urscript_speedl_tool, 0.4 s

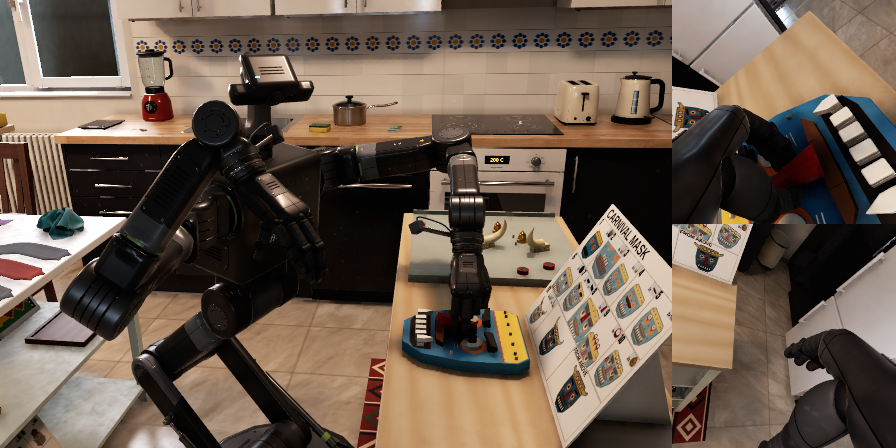R -80 360 827, 0 100 0, 82 0 -57, 96, tips 15 -12 123, 21 106 124, 4 106 125, -13 107 122, -28 104 102. L 230 600 1057, 0 100 0, 11 0 99, 20, tips 14 -28 125, 24 -63 126, 6 -63 125, -10 -43 56, -22 -42 51. Base. Camera 651, -1 34 94, 100 3 0

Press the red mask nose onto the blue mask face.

speedl(in_tool([0.000, 0.000, 0.000, 0.00, 0.00, 0.00]), a=5) # right
rq_move(0) # right
set_thumb([0.000, 0.000, 0.000]) # right
set_index([0.000, 0.000, 0.000]) # right
set_middle([0.000, 0.000, 0.000]) # right
set_ring([0.000, 0.000, 0.000]) # right
set_little([0.000, 0.000, 0.000]) # right
speedl(in_tool([0.000, 0.002, 0.011, 0.00, 0.00, 0.00]), a=5) # left
rq_move(244) # left
set_thumb([0.006, -0.035, -0.015]) # left
set_index([-0.004, 0.019, -0.006]) # left
set_middle([-0.001, 0.015, -0.007]) # left
set_ring([0.000, 0.000, 0.000]) # left
set_little([0.000, 0.000, 0.000]) # left
set_base([0.000, 0.000, 0.000])
